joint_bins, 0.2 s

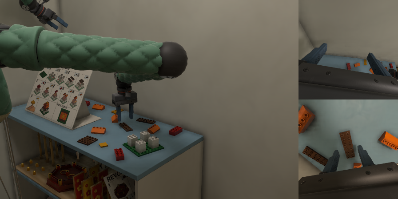R joints 84 47 -107 115 -103 73 -2, 663 -184 56, -1 0 -100, -95 31 0, 50. L joints 152 -14 146 130 114 52 67, 705 380 440, 75 -18 -64, -8 -98 18, 110. Torso joints 692. Base. Camera -311 -1282 643, 68 66 -32, 69 -72 -1

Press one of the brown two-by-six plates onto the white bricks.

128 128 128 128 128 128 128 117 128 128 128 128 128 128 128 255 128 128 128 128
